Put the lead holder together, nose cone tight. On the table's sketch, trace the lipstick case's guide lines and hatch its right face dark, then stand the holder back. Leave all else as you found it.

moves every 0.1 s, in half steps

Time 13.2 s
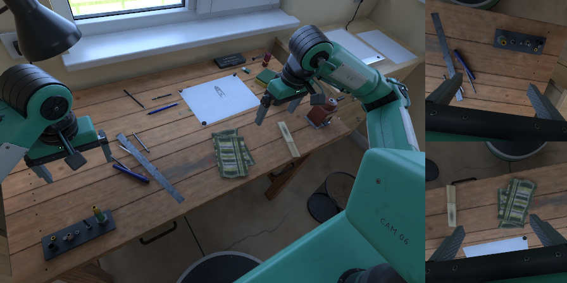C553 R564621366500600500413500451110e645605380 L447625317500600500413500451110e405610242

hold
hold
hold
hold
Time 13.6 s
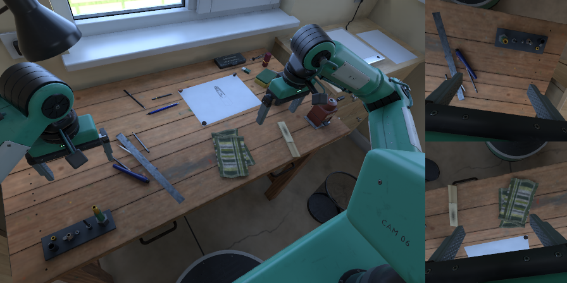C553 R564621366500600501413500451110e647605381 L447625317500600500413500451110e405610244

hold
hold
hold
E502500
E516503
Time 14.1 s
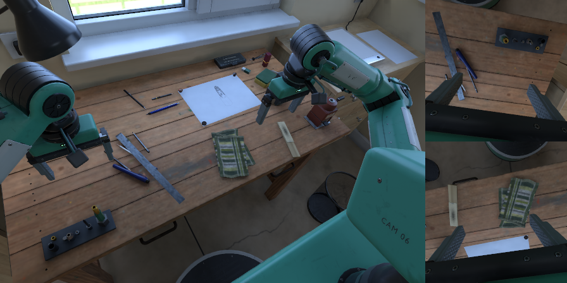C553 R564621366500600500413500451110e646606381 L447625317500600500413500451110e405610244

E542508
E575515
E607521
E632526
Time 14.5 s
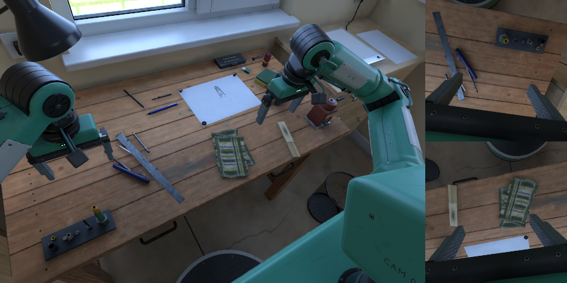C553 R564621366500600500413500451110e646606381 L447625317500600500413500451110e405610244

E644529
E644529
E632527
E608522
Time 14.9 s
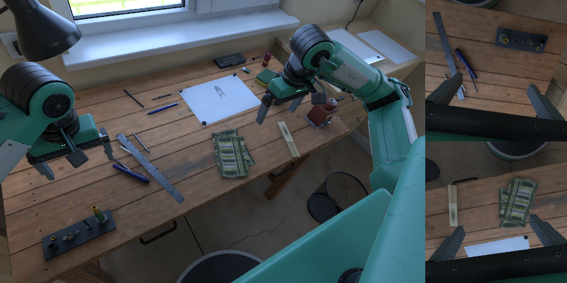C553 R564621366500600500413500451110e646606381 L447625317500600500413500451110e405610244

E575515
hold
hold
hold
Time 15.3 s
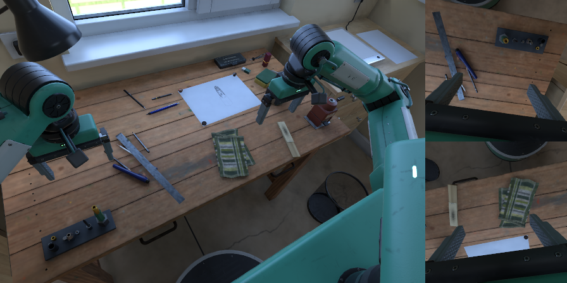C553 R564621366500600500413500451110e646606381 L447625317500600500413500451110e405610244

hold
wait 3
L499502494500504500497
L497506488500510500491e496490482
L491508480500518500500e494480468
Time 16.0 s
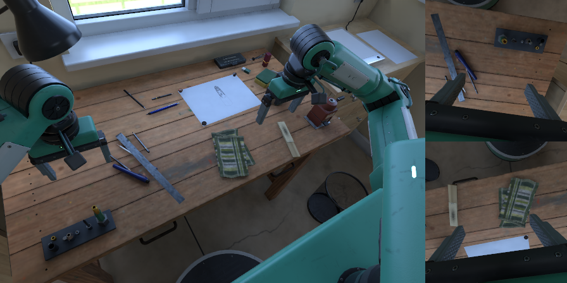C553 R564621366500600500413500451110e646606381 L446626316500600500411500454101e405609242

L488510475500522500493e494480459
Re498500501 L487514471500526500500e494482454
L486518469500528500492e495480452
L483518468500530500500e497484451
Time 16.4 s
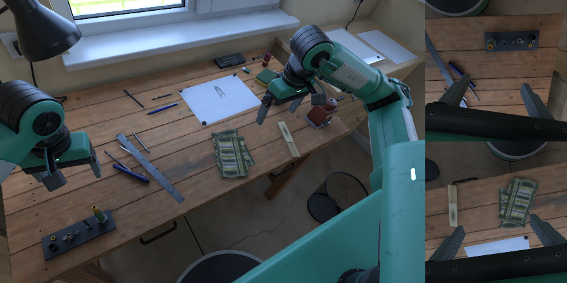C553 R564621366500600500413500451110e646606381 L443629310500600500404500472086e403605232

L481514469500530500493e499482450
Re498506501 L482518466500530500500
L482518466500530500492e502504455
Re495508502 L481518467500528500500
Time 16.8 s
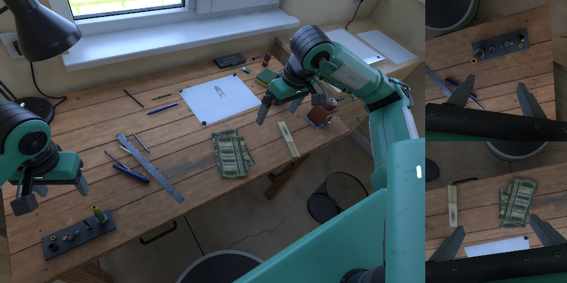C553 R564621366500600500413500451110e647605381 L439633304500600500400500494071e403604222

L483512468500528500493e502498457
L485518467500530500500
L484514470500530500492
L485520467500530500500
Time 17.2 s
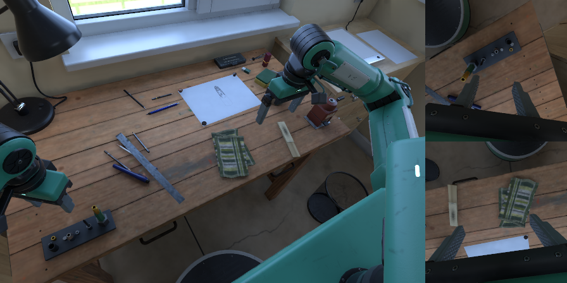C553 R564621366500600500413500451110e647605381 L435637297501600500401501516056e404604212

L484516470500530500493
L485516467500530500500
L487518466500528500494
L487516466501526502500
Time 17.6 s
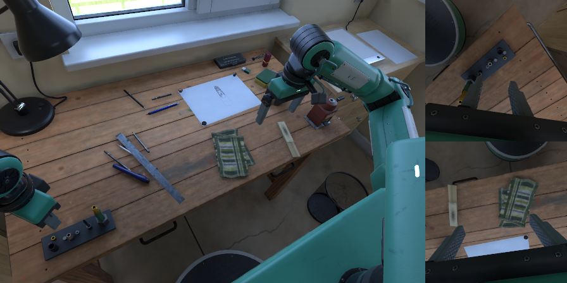C553 R564621366500600500413500451110e647605381 L431641290501600500407501537043e406604203

L488514473501524502497
L491510480500520500500
L493508485500514500500
hold
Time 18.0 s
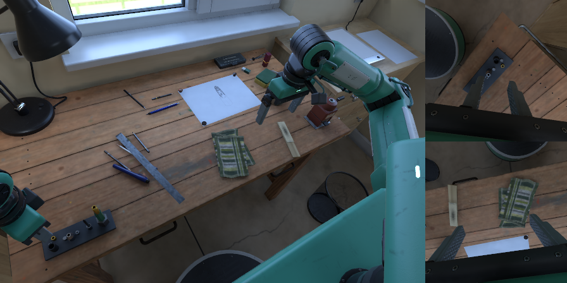C553 R564621366500600500413500451110e647605381 L429644286500600500414500551040e407604197

hold
L502498499
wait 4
L504496498
hold
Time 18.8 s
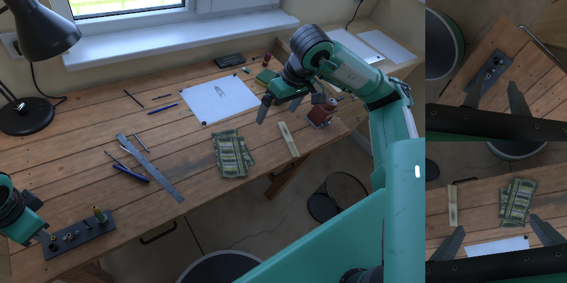C553 R564621366500600500413500451110e647605381 L429644286500600500414500551040e408604196

hold
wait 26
L501514497500500500503
L500532496500500500496
L501542493
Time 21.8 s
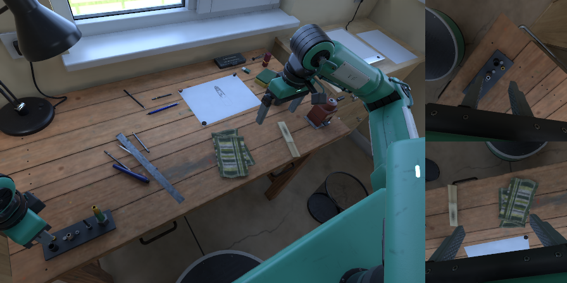C553 R564621366500600500413500451110e647605381 L428647285500600500414500551036e408604196

L501546493
L499548494
L498548495500500500496
L499544494
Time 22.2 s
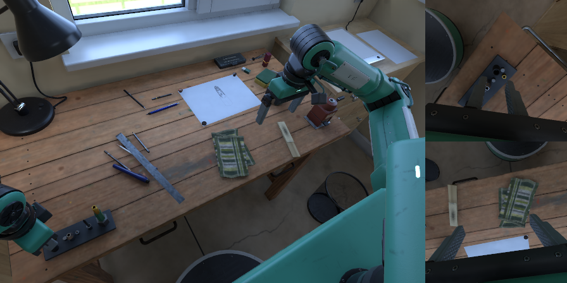C553 R564621366500600500413500451110e647605381 L428658284501600500414500551032e408606194

L502536495
L502520495
L501506497
hold
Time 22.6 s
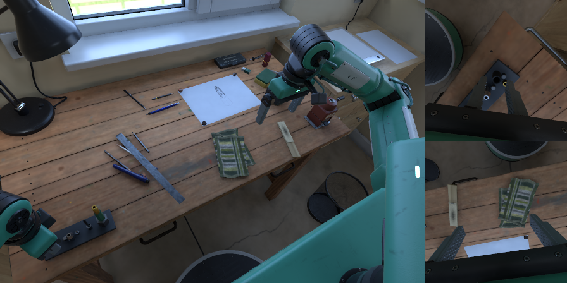C553 R564621366500600500413500451110e647605381 L428663284501600500414500551032e409606193

hold
L501502497500500500503
L501508497
L499514498500500500494
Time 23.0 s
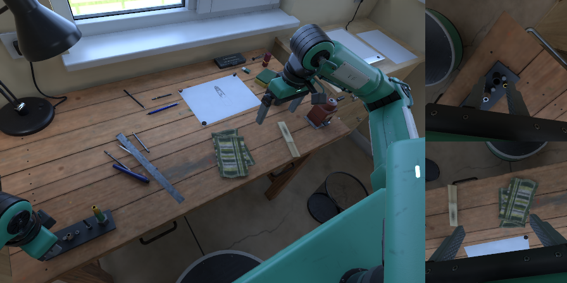C553 R564621366500600500413500451110e647605381 L428665283501600500414501551035e409606192

L499514498500500500493
L499514498
L502514499
L502512499
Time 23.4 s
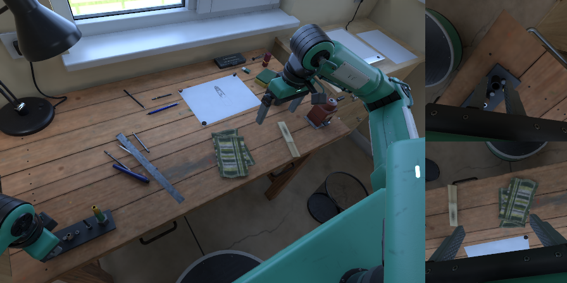C553 R564621366500600500413500451110e647605381 L428668283501600500414501551028e409607193

L502508499
L502504499
L502500499501500502503
hold
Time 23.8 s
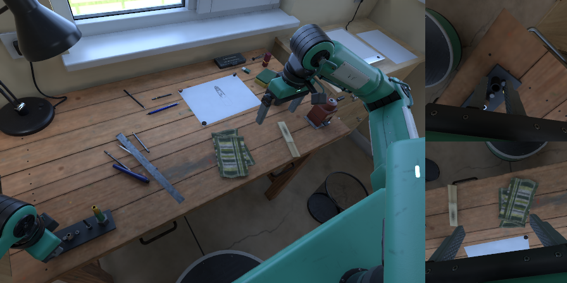C553 R564621366500600500413500451110e647605381 L427669283500600500414500551028e409607193

hold
hold
L502498499500500500503
hold
L502498499500500500496
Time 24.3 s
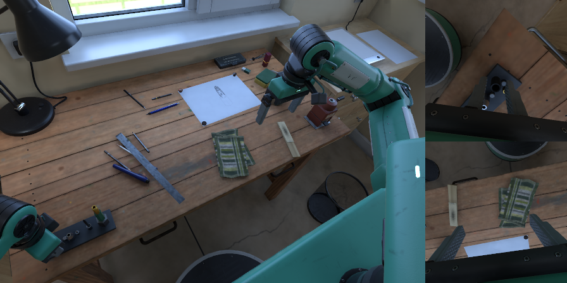C553 R564621366500600500413500451110e647605381 L428669283500600500414500551031e409607193

hold
hold
L502498499500500500494
hold
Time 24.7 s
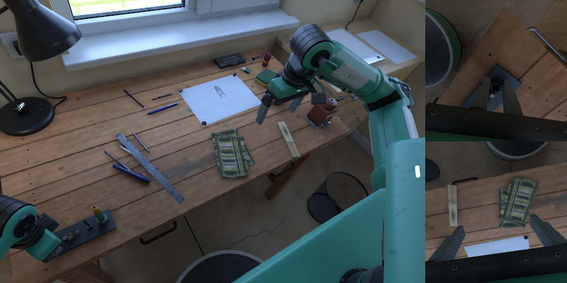C553 R564621366500600500413500451110e647605381 L428669283500600500414500551021e409607193

L501498497500500500494
hold
L502500499500500500494
hold
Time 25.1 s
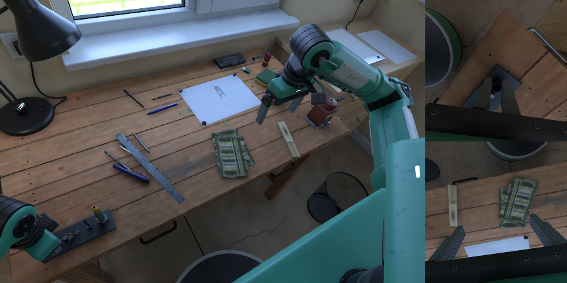C553 R564621366500600500413500451110e647605381 L427669283500600500414500551016e409607193

hold
hold
L502492499
L502484499
L502474499
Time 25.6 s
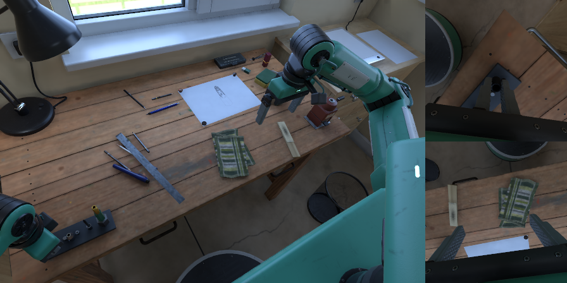C553 R564621366500600500413500451110e647605381 L428667283501600500414500551016e409607192

L502468499500502500500
L504460500500506500500
L508452503500512500500
L512450508500520500500
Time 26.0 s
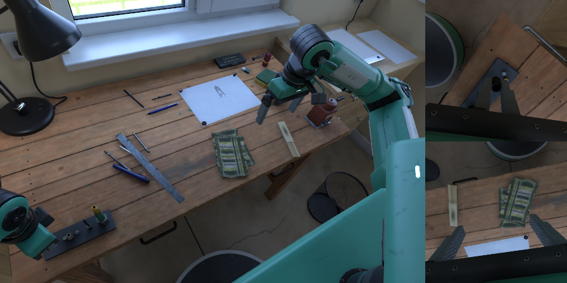C553 R564621366500600500413500451110e647605381 L429659284501600500418500557016e409606193

L515448513500524500500
L517450514500526500500
L518450511500526500500
L518450510500526500500
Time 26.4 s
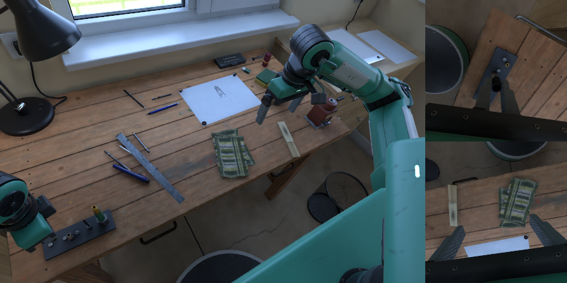C553 R564621366500600500413500451110e647605381 L432648286501600500430500571016e407606197

L518452510500526500500e491490528
L518464511500528500500
L519480513500530500500
L518490511500530500500
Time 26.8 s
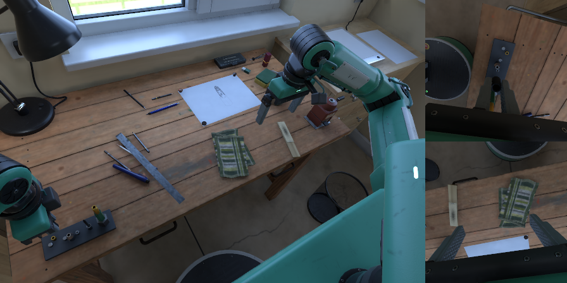C553 R564621366500600500413500451110e646605381 L436642289501600500447500585016e406604202

L518490511500530500500
L518488511500530500500
L518486511500530500500
L518488511500528500500
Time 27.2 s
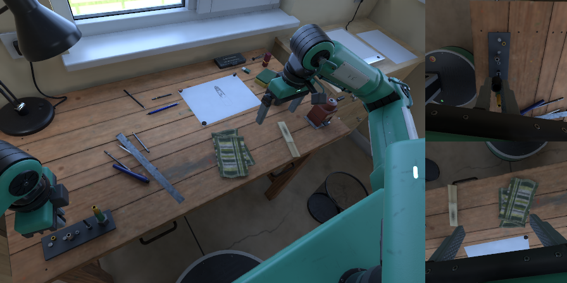C553 R564621366500600500413500451110e646605381 L439639292501600500467501594016e405605207

L518488511500528500500
L517488512500530500500
L517488512500530500500
L519490513500530500500
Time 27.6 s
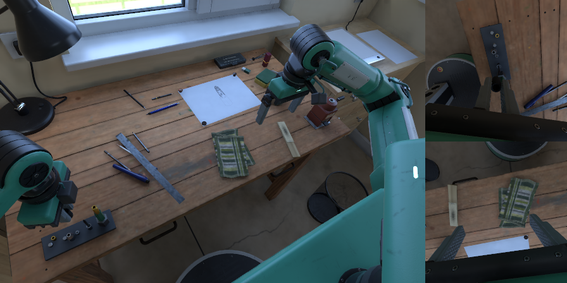C553 R564621366500600500413500451110e646605381 L443637295501600499489501599016e404605213

L523494516502530499500e496496530
L524498518502530499500
L525500517500530500500
L527500516500528500500
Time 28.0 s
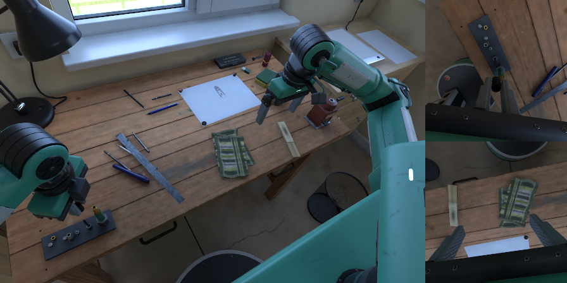C553 R564621366500600501413500451110e646606381 L448637298501600499511501599016e403605219

L525500517500528500500
L522500514500524500500
L518502510500518500500
L511506504
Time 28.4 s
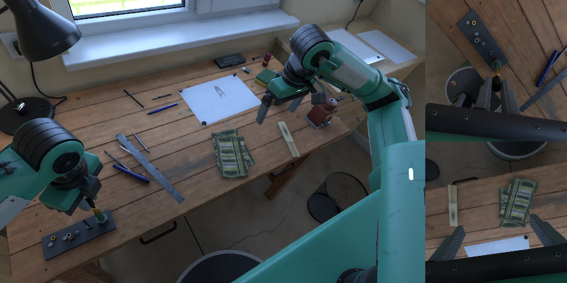C553 R564621366500600500413500451110e646606381 L452638301501600499527501596016e403605225

L504510500
L502508499
hold
L501498497500502500500
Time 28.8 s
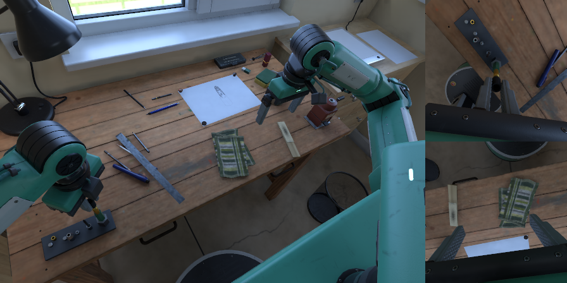C553 R564621366500600500413500451110e646606381 L452639301501600499527501596016e403606226

L501498497
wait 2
L502500499
L502502499
L502504499
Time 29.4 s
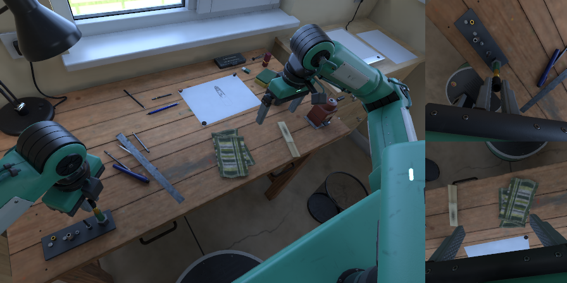C553 R564621366500600500413500451110e646606381 L452640301501600499528501596016e403606226

L502504499
L502504499
L504504498
L504504498
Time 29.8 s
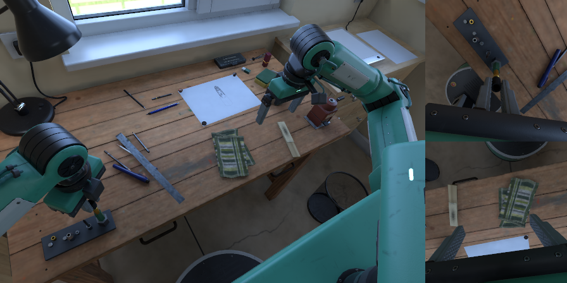C553 R564621366500600500413500451110e646606381 L452641301501600499528501596016e403607226

hold
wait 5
L501500497
hold
hold
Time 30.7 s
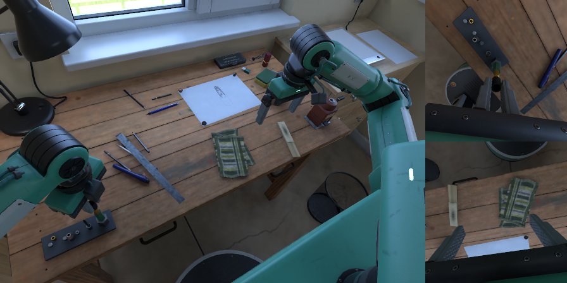C553 R564621366500600500413500451110e646606381 L452642301501600499528501596016e403607225

hold
L500500500
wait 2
L500500500
L500502500
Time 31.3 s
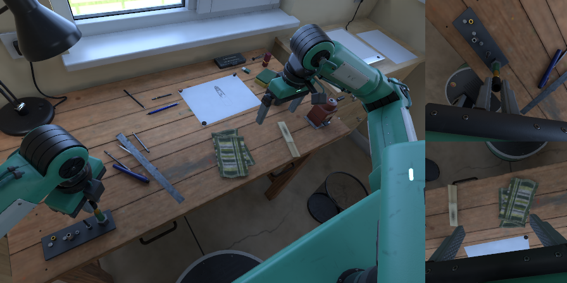C553 R564621366500600500413500451110e646606381 L452642302501600499528501596016e403607225

L501502497
L501502497
L501504497
hold
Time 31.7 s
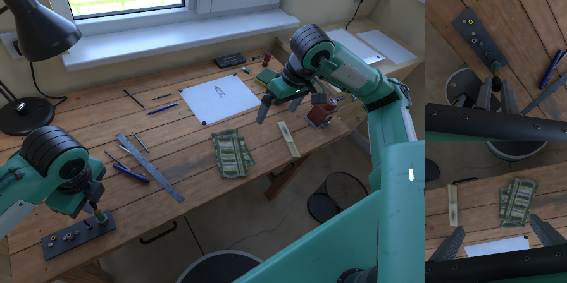C553 R564621366500600500413500451110e646606381 L452643301501600499528501596016e403607225

hold
hold
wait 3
L502502499
L499504498
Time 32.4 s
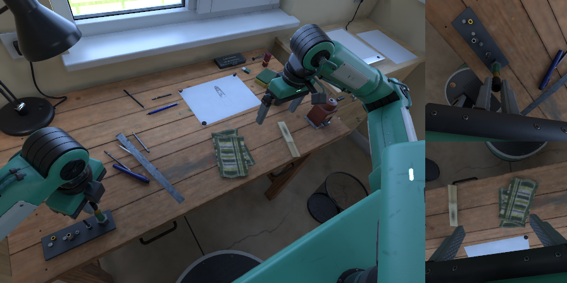C553 R564621366500600500413500451110e646606381 L452644301501600499528501596016e403608225

L501508497
L502510499
L502510499
L500510500
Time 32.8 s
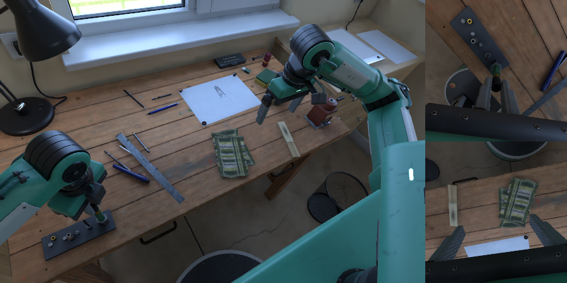C553 R564621366500600500413500451110e646606381 L452646301501600499528501596016e403608225

L500510500
L502510499
L502510499
L501510497
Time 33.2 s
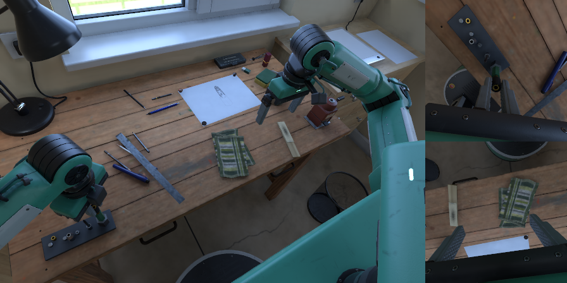C553 R564621366500600500413500451110e646606381 L452648302501600499528501596016e403609224

L501508497
L502506499
L502504499
L501506497
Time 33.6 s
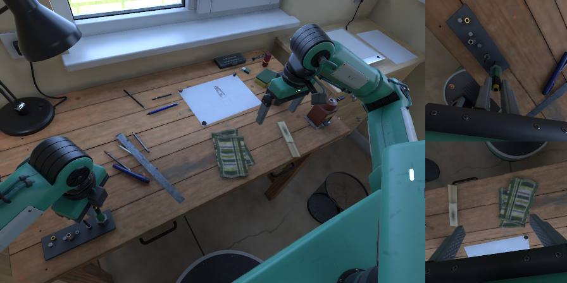C553 R564621366500600500413500451110e646606381 L452650302501600499528501596016e403610224

L501504497
L501502497
L502502499
L502504499
L502506499
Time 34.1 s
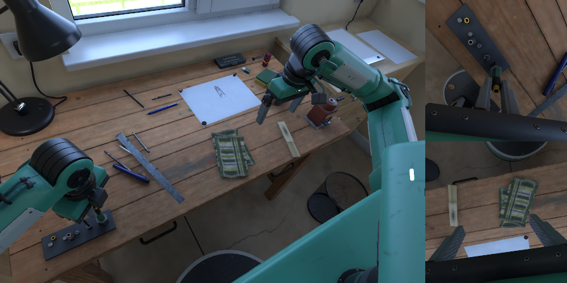C553 R564621366500600500413500451110e646606381 L452651302500600499528500596016e403610224

hold
L502508499500500500500
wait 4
L502506499
L500504500500500500515
L500504500500500500511
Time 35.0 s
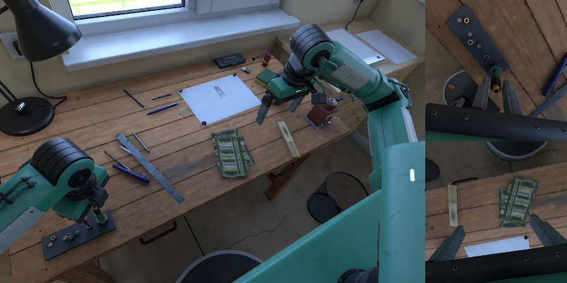C553 R564621366500600500413500451110e646606381 L452651302500600499528501596029e403611224

L501502497
hold
hold
hold
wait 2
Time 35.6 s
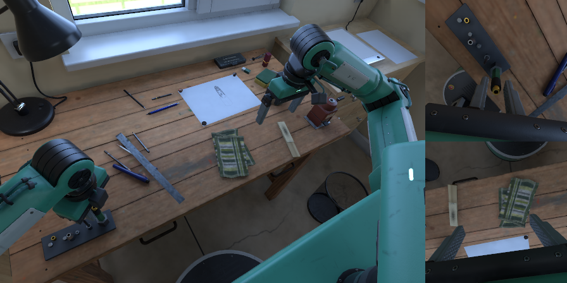C553 R564621366500600500413500451110e646606381 L452651301500600499528501596027e403611224

L502492499
L502484499
L501472497
L500466496500498500503
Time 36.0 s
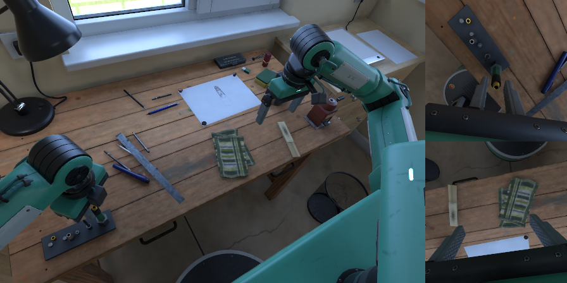C553 R564621366500600500413500451110e646606381 L452647301500600499527501596027e403610224

L498466495500494500500
L490472492502490499494
L481486487500486500500e500488476
L475498483501482502494
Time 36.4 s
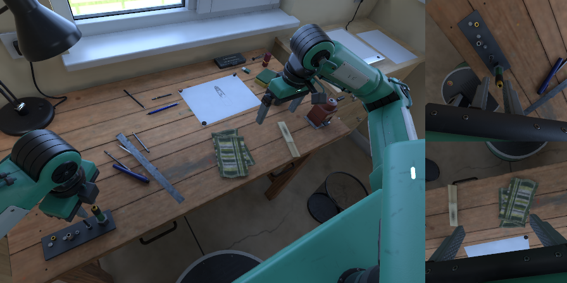C553 R564621366500600500413500451110e646606381 L449643300500600500519500598020e403607221

L475506483501482502493
L476514482500486500500
L486524489500492500500
L495534494
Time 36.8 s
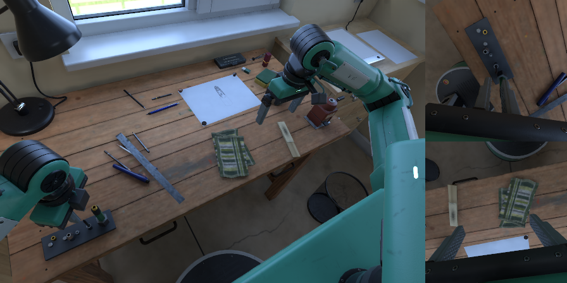C553 R564621366500600500413500451110e647605381 L444647297500600500510500599017e404607215

L499536498
L502534499
L502526499
L502520499
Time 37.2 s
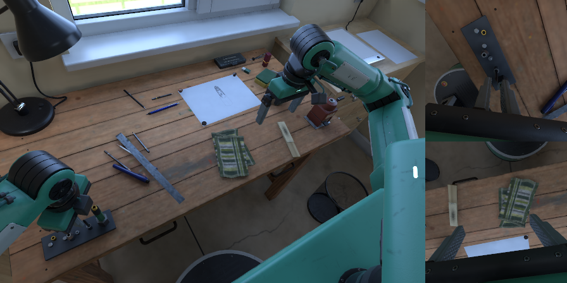C553 R564621366500600500413500451110e646605381 L444654297500600500510500599017e404610214

L502508499
hold
hold
L502502499500500500503
